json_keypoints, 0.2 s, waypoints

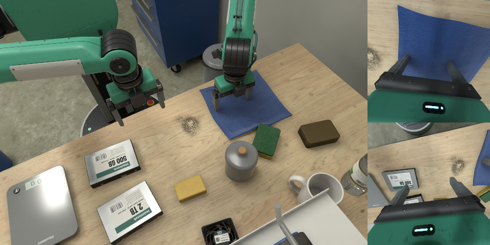R 573 76 1048, 0 0 -100, 0 100 0, 110. L 580 367 916, 0 0 -100, 9 100 0, 103. Camera 1023 38 1614, -53 18 -83, 44 89 -9
{"right": {"points": [573.2, 75.9, 1168.4, 573.0, 10.7, 1048.5, 573.0, 140.7, 1048.3]}, "left": {"points": [580.0, 366.3, 1035.5, 585.6, 427.7, 915.6, 574.4, 305.3, 915.4]}}

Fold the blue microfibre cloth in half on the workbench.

{"right": {"points": [573.2, 75.9, 1168.4, 573.1, 10.8, 1048.5, 573.1, 140.8, 1048.3]}, "left": {"points": [576.2, 348.0, 1033.2, 581.5, 409.5, 913.4, 570.0, 287.1, 913.1]}}
